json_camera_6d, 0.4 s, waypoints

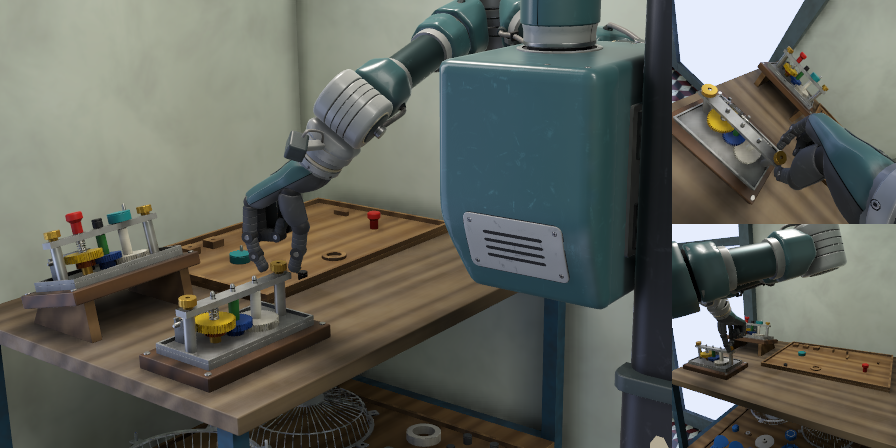R -73 46 1396, 3 96 27, -88 -10 47, 13, tips 9 26 125, 21 65 126, 7 44 72, -10 41 64, -22 40 58. Camera 518, -3 -96 -27
{"arm": {"position": [-0.073, 0.046, 1.396], "rotation": [-0.478, 0.251, -0.842, -0.878, -0.103, 0.468], "gripper": 0.013, "thumb": [0.009, 0.026, 0.125], "index": [0.021, 0.065, 0.126], "middle": [0.007, 0.044, 0.072], "ring": [-0.010, 0.041, 0.064], "little": [-0.022, 0.040, 0.058]}}

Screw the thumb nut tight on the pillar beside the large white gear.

{"arm": {"position": [-0.073, 0.046, 1.396], "rotation": [-0.479, 0.251, -0.841, -0.877, -0.103, 0.468], "gripper": 0.000, "thumb": [0.006, 0.040, 0.124], "index": [0.026, 0.051, 0.124], "middle": [0.007, 0.044, 0.071], "ring": [-0.010, 0.041, 0.064], "little": [-0.022, 0.040, 0.058]}}
